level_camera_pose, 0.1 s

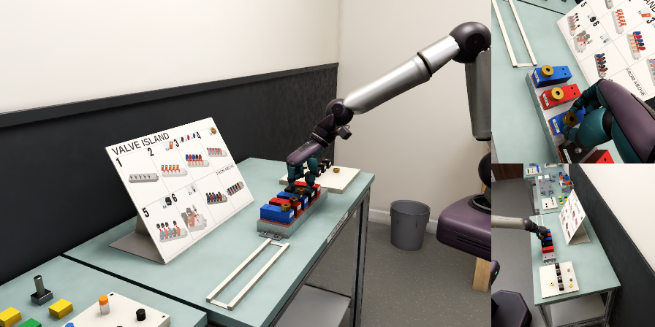R 146 382 989, 1 100 -3, -99 0 -17, 9, tips 14 30 124, 15 65 125, 7 45 63, -10 43 56, -22 41 51. Base. Camera 472, -1 29 96, 100 3 0
R537595497501600497401500483009t500500500i500500500m500500500r500500500l500500500 B500500500

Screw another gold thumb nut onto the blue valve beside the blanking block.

R536596497501600497402500483000t501512497i502489497l501499500
